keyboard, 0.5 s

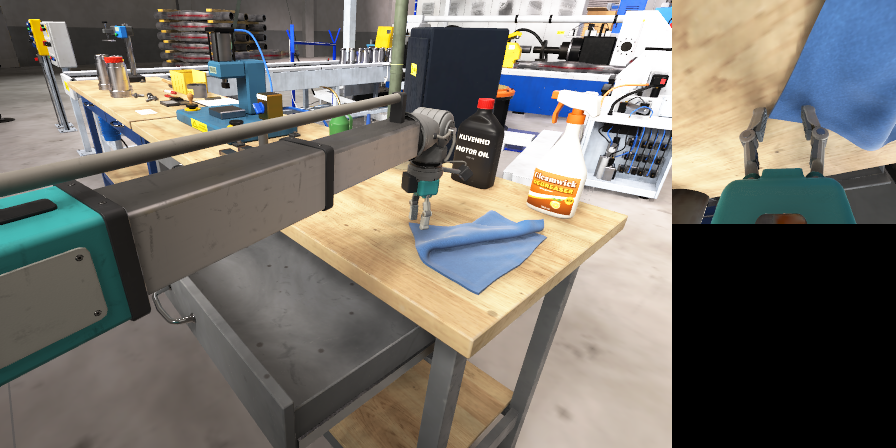R 181 357 732, 0 100 0, 29 0 -96, 36. Camera 1277, 1 45 89, 100 -2 0

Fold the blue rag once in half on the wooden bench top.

> f5 s1
